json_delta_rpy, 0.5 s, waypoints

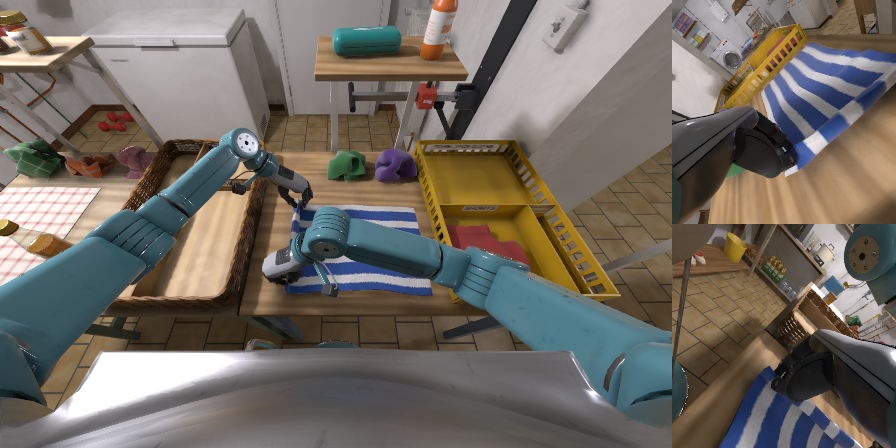R 304 116 57, 0 0 -100, 0 100 0, 2, tips 16 40 123, 20 56 125, 4 57 124. L 532 113 57, 1 1 -100, -1 100 1, 2, tips 16 -40 123, 21 -57 125, 4 -56 125. Base. Head 0 57. Camera 127 0 581, 54 0 -84, 0 -100 0

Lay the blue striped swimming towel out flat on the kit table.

{"right": {"position": {"x": 0.1, "y": 24.6, "z": -4.0}, "grip": 0.00, "thumb": {"thumb_x": 1.2, "thumb_y": 11.6, "thumb_z": -4.1}, "index": {"index_x": -0.4, "index_y": -8.9, "index_z": -3.3}, "middle": {"middle_x": 0.4, "middle_y": -2.9, "middle_z": -0.9}}, "left": {"position": {"x": 0.0, "y": 27.6, "z": -3.8}, "grip": 0.00, "thumb": {"thumb_x": 0.1, "thumb_y": -11.2, "thumb_z": -4.4}, "index": {"index_x": -1.2, "index_y": 9.3, "index_z": -3.4}, "middle": {"middle_x": 0.4, "middle_y": 4.8, "middle_z": -2.2}}, "base": {"forward": 0.0, "left": -0.2, "turn_left": 0.0}}
